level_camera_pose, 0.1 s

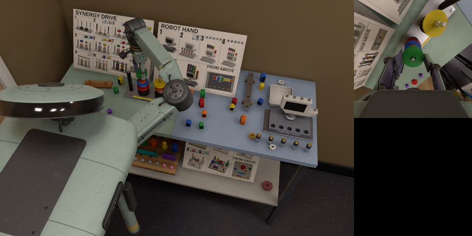R -169 1025 1067, 0 100 0, 40 0 -92, 50. Base. Camera 1175, 0 79 61, 100 0 0
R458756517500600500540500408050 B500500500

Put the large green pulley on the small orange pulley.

R458761517500600500540500408041
